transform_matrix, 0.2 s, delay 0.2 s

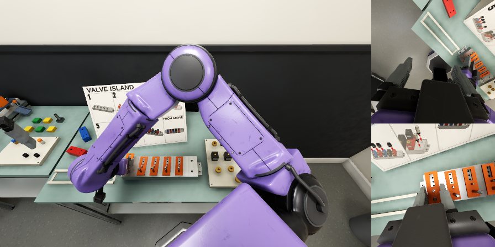R 458 7 83, 44 -31 -85, -57 -82 0, 31. L 514 225 295, 0 0 -100, 0 -100 0, 94. Base. Head -34 49. Camera 115 -44 607, 55 -37 -75, -56 -83 0
right matrix: 0.697 -0.569 0.436 0.458 -0.480 -0.822 -0.306 0.007 0.533 0.004 -0.846 0.083; gripper: 0.031
left matrix: 1.000 0.000 0.000 0.514 0.000 -1.000 0.000 0.225 0.000 0.000 -1.000 0.295; gripper: 0.094
base: 0.000 0.000 0.000
head: -0.600 0.849

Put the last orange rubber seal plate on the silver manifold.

right matrix: 0.697 -0.569 0.437 0.458 -0.479 -0.823 -0.306 0.007 0.533 0.004 -0.846 0.076; gripper: 0.029
left matrix: 1.000 0.000 0.000 0.514 0.000 -1.000 -0.001 0.225 0.000 0.001 -1.000 0.295
head: -0.597 0.847
